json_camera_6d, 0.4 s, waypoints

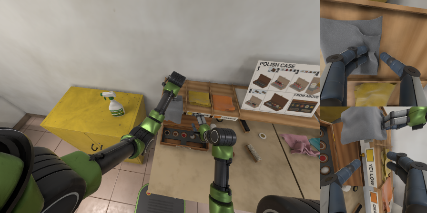R 199 80 738, -22 -47 86, 6 -88 -47, 52, tips 0 -35 145, 12 34 147, -12 34 147. L 97 -73 879, 1 54 84, 15 -83 53, 26, tips 0 22 145, 12 -21 146, -12 -21 146. Base. Camera 1811, 0 -60 -80
{"right": {"position": [0.199, 0.080, 0.738], "rotation": [-0.974, 0.049, -0.222, 0.062, -0.881, -0.468], "gripper": 0.052, "thumb": [0.000, -0.035, 0.145], "index": [0.012, 0.034, 0.147], "middle": [-0.012, 0.034, 0.147]}, "left": {"position": [0.097, -0.073, 0.879], "rotation": [-0.989, -0.120, 0.085, 0.147, -0.834, 0.532], "gripper": 0.026, "thumb": [0.000, 0.022, 0.145], "index": [0.012, -0.021, 0.146], "middle": [-0.012, -0.021, 0.146]}, "base": [0.000, 0.000, 0.000]}

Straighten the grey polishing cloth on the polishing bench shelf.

{"right": {"position": [0.200, 0.080, 0.738], "rotation": [-0.974, 0.049, -0.222, 0.062, -0.882, -0.468], "gripper": 0.053, "thumb": [0.000, -0.036, 0.145], "index": [0.012, 0.034, 0.147], "middle": [-0.012, 0.034, 0.147]}, "left": {"position": [0.100, -0.087, 0.893], "rotation": [-0.989, -0.120, 0.085, 0.147, -0.836, 0.529], "gripper": 0.026, "thumb": [0.000, 0.023, 0.146], "index": [0.012, -0.021, 0.147], "middle": [-0.012, -0.021, 0.147]}, "base": [0.000, 0.000, 0.000]}
